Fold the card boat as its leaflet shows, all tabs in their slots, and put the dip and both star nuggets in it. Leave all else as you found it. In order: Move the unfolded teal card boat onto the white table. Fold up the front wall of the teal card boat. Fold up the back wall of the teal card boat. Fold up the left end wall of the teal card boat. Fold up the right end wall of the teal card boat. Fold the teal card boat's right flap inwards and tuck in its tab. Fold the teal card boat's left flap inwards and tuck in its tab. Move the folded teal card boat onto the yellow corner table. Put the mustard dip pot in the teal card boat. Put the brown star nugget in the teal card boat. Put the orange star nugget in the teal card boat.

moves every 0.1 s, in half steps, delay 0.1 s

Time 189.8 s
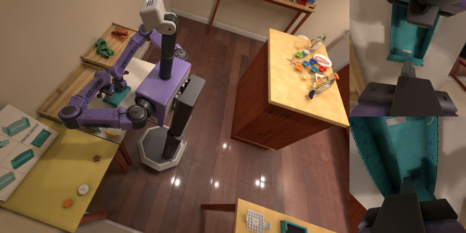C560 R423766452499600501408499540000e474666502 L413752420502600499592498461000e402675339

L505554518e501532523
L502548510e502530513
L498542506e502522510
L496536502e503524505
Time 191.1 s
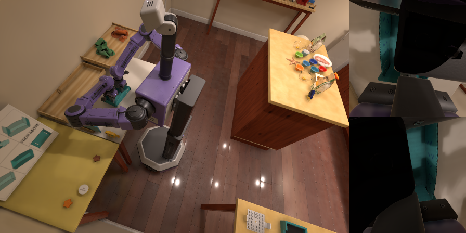C560 R423766452499600501408499540000e474666502 L415765424502600500592498461000e402683345

R502408504 L518414516
R512390511 L542414513
R524392521e528452511 L562434512e500462518
R541406544e571448544 L571478507e501488523
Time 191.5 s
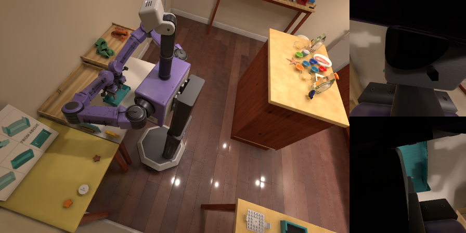C560 R424755453499600501408499540000e477659504 L418754427502600500592498461030e402676346

R560424568498500499540e593460558 L565518504e500510527
R575438590498500499540e618472566 L547552501e506528521
R584446598498500499540e630484567 L528564501e502536515
R589450599501500498540e641494560 L511558499e506534508
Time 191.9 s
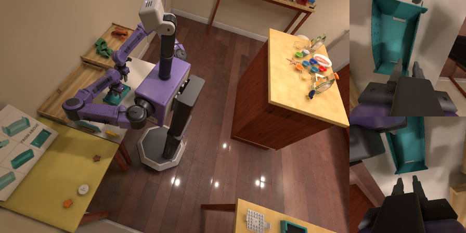C560 R432741462499600500408499540040e491652513 L428754428502600499592498461030e402676350

R590450598501500498540e646506551 L503544497e502526504
R587450595501500498514e650518541 L500526497502500501500
R582452588e638530528 L501512498502500501470
R567462572
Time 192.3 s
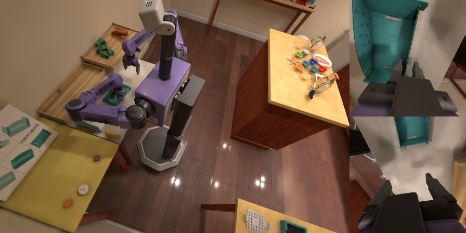C560 R446732478498600500408498540094e516652522 L430762427502600499592498461030e403681351

R547474552
R526488531
hold
hold
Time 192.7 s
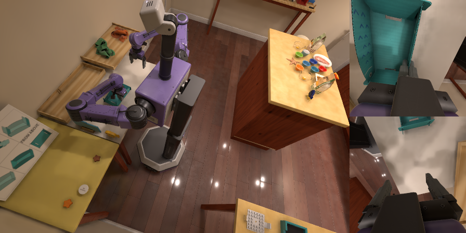C560 R455727488498600500408498540094e532657524 L430762428502600500592498461006e403681351

R502500501
hold
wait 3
L497492497
L494478495
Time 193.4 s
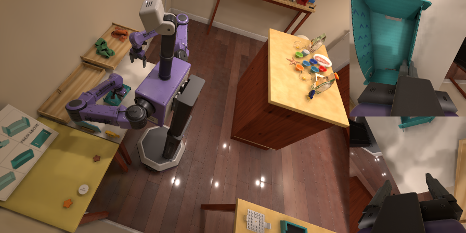C560 R456727489499600501408499540094e532657524 L430762427502600500592498461006e403681351

L489454488
L489430482e495458472
L485408471e497448458
L482396457e499444441
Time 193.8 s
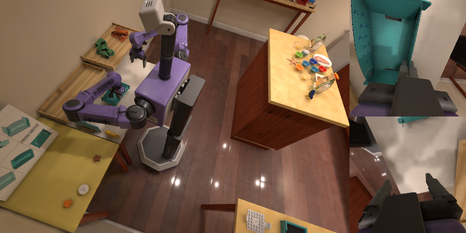C560 R456727489499600501408499540094e532657524 L428754425502600500592499461006e402677348

L476400439e504446423
L471410421e509452404
L464430405e518464391
L456446392e527482375
